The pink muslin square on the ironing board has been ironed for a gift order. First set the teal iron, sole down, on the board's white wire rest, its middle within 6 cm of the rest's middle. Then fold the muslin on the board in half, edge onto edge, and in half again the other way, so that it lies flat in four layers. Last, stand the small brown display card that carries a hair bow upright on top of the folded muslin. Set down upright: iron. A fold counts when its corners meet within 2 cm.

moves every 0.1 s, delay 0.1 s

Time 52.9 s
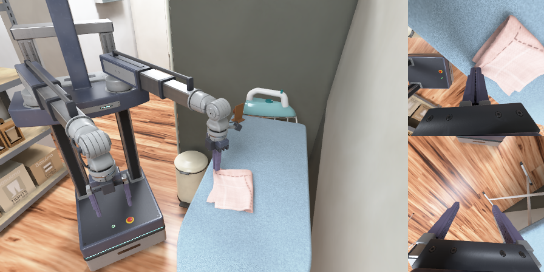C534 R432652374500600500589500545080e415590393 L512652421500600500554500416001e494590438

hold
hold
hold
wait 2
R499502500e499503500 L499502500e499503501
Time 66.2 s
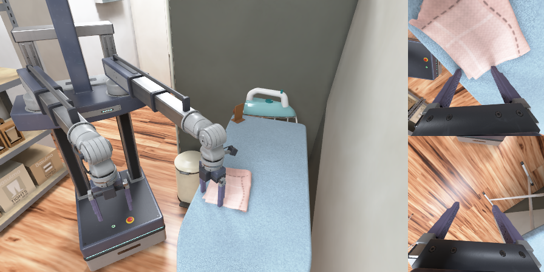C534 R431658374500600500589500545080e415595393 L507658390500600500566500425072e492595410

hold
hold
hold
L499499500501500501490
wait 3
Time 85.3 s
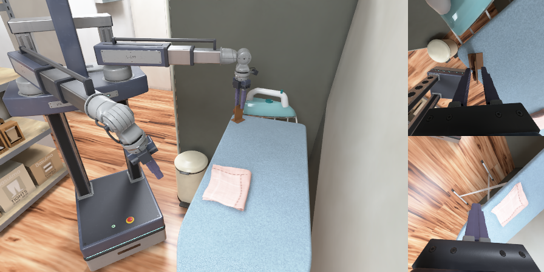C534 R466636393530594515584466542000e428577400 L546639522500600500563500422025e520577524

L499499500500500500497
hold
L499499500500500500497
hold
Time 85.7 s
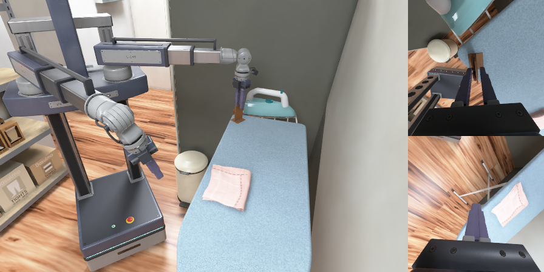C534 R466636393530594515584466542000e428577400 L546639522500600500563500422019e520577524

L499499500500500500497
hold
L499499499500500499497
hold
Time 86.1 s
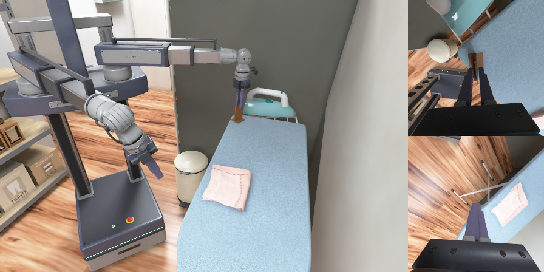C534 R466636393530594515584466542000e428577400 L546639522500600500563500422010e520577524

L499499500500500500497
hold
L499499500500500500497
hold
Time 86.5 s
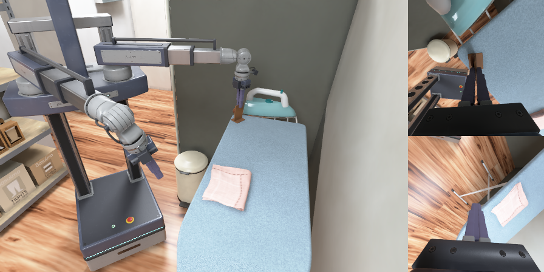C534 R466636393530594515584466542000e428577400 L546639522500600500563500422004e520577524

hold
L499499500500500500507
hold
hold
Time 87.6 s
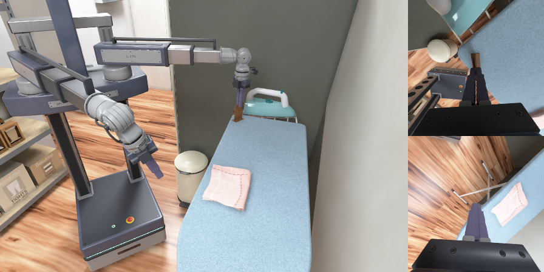C534 R466634393530594515584466542000e428575400 L546638522500600500563500422002e520575524

R499475500e500477500 L499475500e500477500
R499481500e500482500 L499480499e500482500
R499490499e500491500
hold
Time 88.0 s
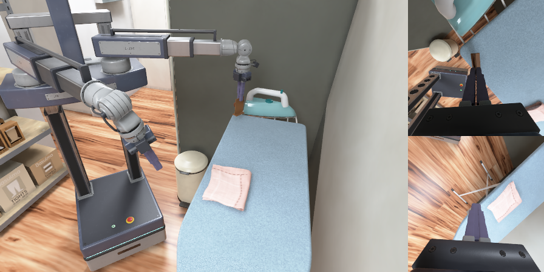C534 R466626393530594515584466542000e428567400 L545629522500600500563500422002e520567524

L499499500
R499499500
hold
hold
L497499490
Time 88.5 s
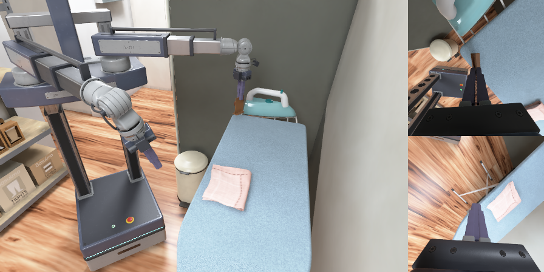C534 R466625393530594515584466542000e428566400 L545629522500600500563500422002e520566524

L495499478
L491499464
L489499454
L489499449
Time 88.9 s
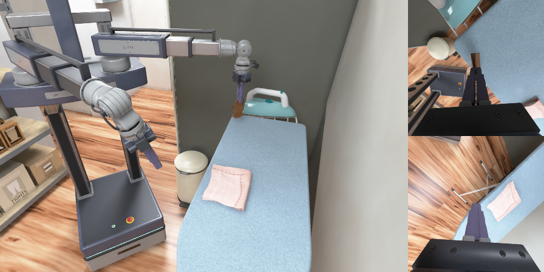C534 R466625393530594515584466542000e428566400 L543629512500600500563500422002e519566518

L489499449
L489499450
L489499450
L489499450
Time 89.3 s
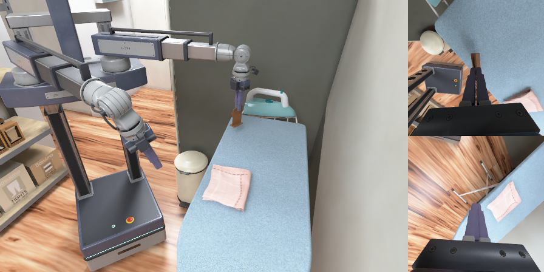C534 R466625393530594515584466542000e428566400 L539629491500600500563500422002e515566500

L488499448
L488499449
L489499449
L489499450
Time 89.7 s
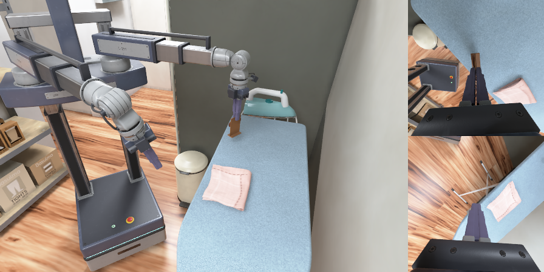C534 R466625393530594515584466542000e428566400 L534629470500600500563500422002e512566483

L489499450
L488499450
L488499449
L489499449
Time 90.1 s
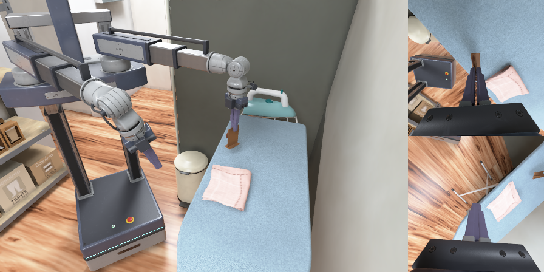C534 R466625393530594515584466542000e428566400 L530629449500600500563500422002e509566465

L489499449
L489499449
L489499449
L489499450
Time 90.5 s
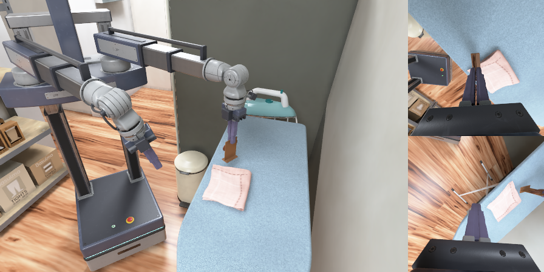C534 R466625393530594515584466542000e428566400 L525629428500600500563500422002e506566446

L489499451
L490499456
L491499464
L493499473
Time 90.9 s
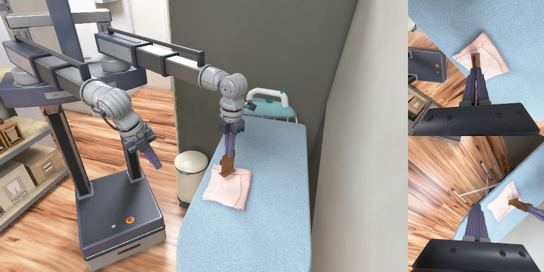C534 R466625393530594515584466542000e428566400 L521629409500600500563500422002e504566429

L495499481
L497499490
hold
hold
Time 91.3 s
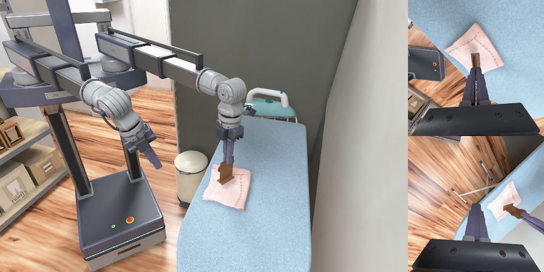C534 R466625393530594515584466542000e428566400 L520629402500600500563500422002e502566421

hold
R499501500 L500501500
R499508500e500509500 L500508500e501509500
R499516500e500517500 L499516500e500517500
R499521501e500522500 L499521501e500522500
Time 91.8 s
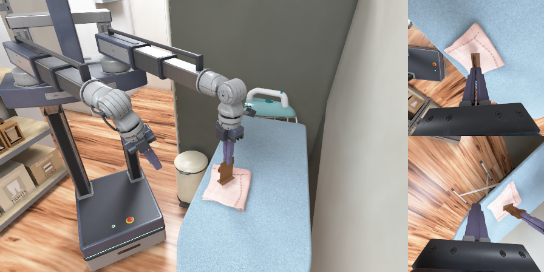C534 R466626393530594515584466542000e428567400 L520630402500600500563500422002e503567421

R499520501e500521500 L499520501e500521500
R499513501e500515500 L499513501e500515500
L499504500
R499499500
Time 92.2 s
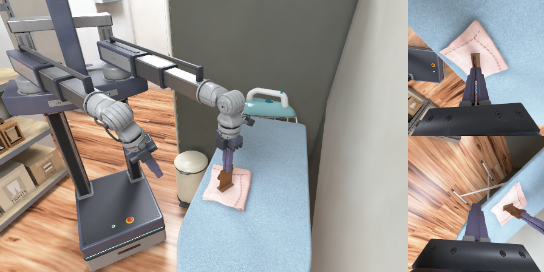C534 R466634393530594515584466542000e428575400 L520638402500600500563500422002e502575421

L499498500
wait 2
L499499500500500500540
L499499501500500500540
L499499501500500500540
L499499500500500500540
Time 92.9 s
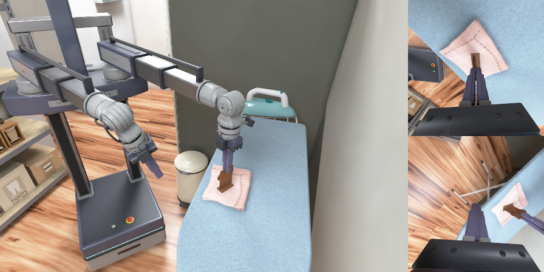C534 R466634393530594515584466542000e428575400 L520638402500600500563500422002e502575421

L499499500500500500540
L499499500500500500537
hold
hold
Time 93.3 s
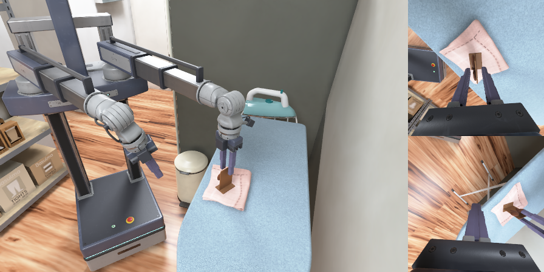C534 R466634393530594515584466542000e428575400 L520638402500600500563500422036e502575421

hold
hold
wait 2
R500497500 L500497500
R500492500e500494500 L500492500e500494500
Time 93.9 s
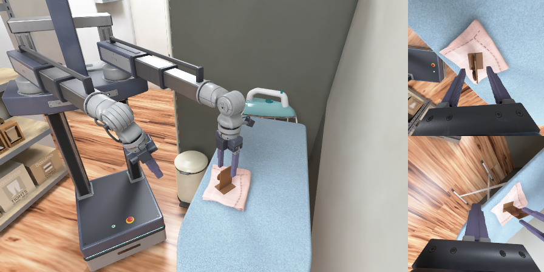C534 R466634393530594515584466542000e428575400 L520638402500600500563500422050e502575421

R499484501e500486500 L499484501e500486500
R499476501e498480500 L499476501e499480501
R499470501e497476499 L499470501e499476500
R499469500e497476498 L499468500e500476500
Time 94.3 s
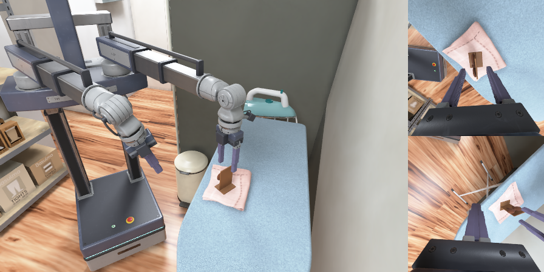C534 R466628393531594515584466542000e428570400 L520632402500600500563500422050e503570421

R499469500e497477498 L499468500e499477500
R499470500e499477499 L499469500e499477500
R499470500e499477499 L499469500e499477500
R499470501e499477500 L499469500e499477500
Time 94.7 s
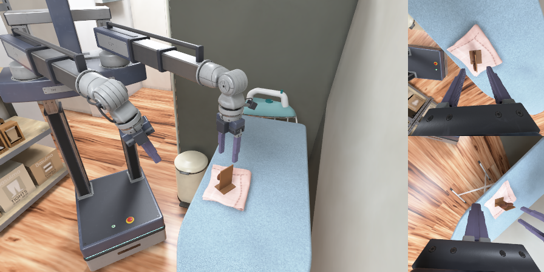C534 R466618393532593516584464542000e427560400 L520622402500600500563500422050e503560421

R499474501e502477501 L499473500e500477500
R499481501e503481501 L499480501e500481501
L499490501
hold
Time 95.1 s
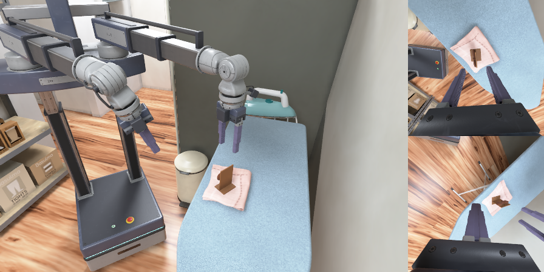C534 R466609393531594515584466542000e428551400 L520613402500600500563500422050e503551421

hold
hold
hold
hold
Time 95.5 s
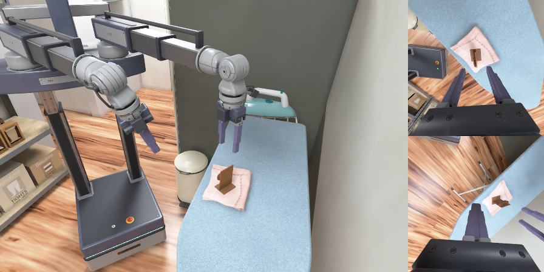C534 R466610393531594515584466542000e428551400 L520613402500600500563500422050e503551421

hold
hold
hold
hold
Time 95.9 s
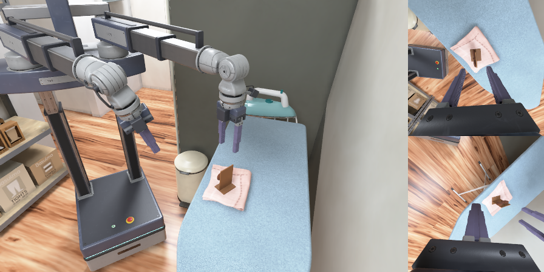C534 R466610393531594515584466542000e428551400 L520613402500600500563500422050e503551421

hold
hold
hold
hold
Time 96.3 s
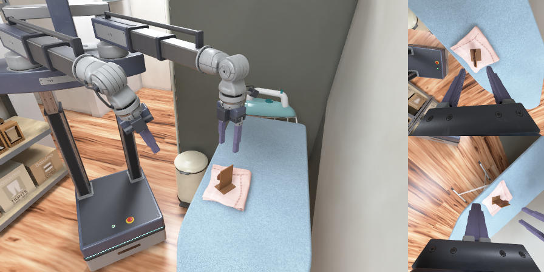C534 R466610393531594515584466542000e428551400 L520613402500600500563500422050e503551421

done
